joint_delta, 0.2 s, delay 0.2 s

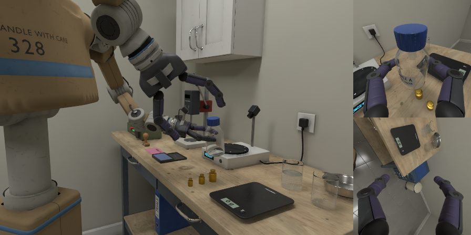R joints 86 17 -82 106 -64 -30 149, 451 12 306, 48 48 -74, 77 18 61, 99, tips 0 -58 146, 0 57 147. L joints -17 49 -33 106 42 -11 123, 429 418 180, 98 8 -18, 6 -99 -12, 61, tips 0 40 145, 0 -38 147. Torso joints 720. Camera 558 -469 380, -29 94 -15, 95 30 1

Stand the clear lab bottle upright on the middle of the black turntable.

R501501501501499501501501t500500500i500500500 L467590563431480487681485t500471493i500546482
